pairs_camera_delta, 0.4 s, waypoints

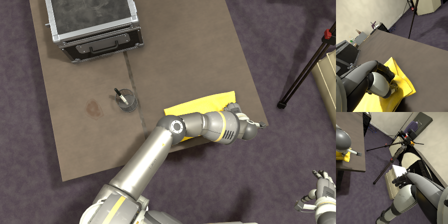R 463 242 892, 1 21 98, 50 -85 17, 81, tips 13 -10 103, 18 89 104, 3 89 105, -11 90 102, -24 88 86. L 278 4 1184, 1 19 98, 22 96 -19, 3, tips 14 -35 102, 19 -51 104, 5 -50 104, -8 -33 49, -18 -33 45. Camera 1181, -1 -21 -98

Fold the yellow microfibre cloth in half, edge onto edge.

R: position x=+0 y=+0 z=-1 | L: position x=-2 y=-3 z=-3 grip=-3 thumb thumb_x=+1 thumb_y=-10 thumb_z=-4 index index_x=-1 index_y=+7 index_z=-2 middle middle_x=-1 middle_y=+6 middle_z=-2 ring ring_x=+0 ring_y=+0 ring_z=-1 little little_x=+0 little_y=-1 little_z=-1
